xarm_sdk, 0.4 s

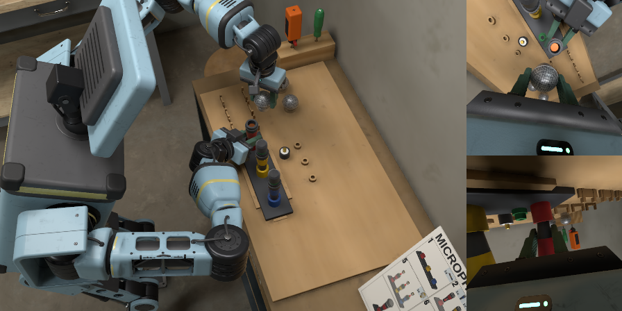R 508 132 76, 68 57 -46, -65 76 -1, 28. L 547 157 200, 0 0 -100, -80 59 0, 50. Base. Camera 415 -749 1291, 2 56 -83, 99 -13 -6
right.set_servo_cartesian([508.5, 132.0, 75.7, -178.6, 62.9, -138.4])
right.set_gripper_position(213)
left.set_servo_cartesian([547.0, 157.4, 200.3, -179.9, 0.1, -126.5])
left.set_gripper_position(385)
base.move(0.0, 0.0, 0.0)

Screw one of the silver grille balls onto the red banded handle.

right.set_servo_cartesian([509.5, 131.1, 74.7, -178.7, 62.8, -138.8])
right.set_gripper_position(0)
left.set_servo_cartesian([516.0, 151.6, 222.1, -180.0, 0.0, -116.2])
left.set_gripper_position(310)
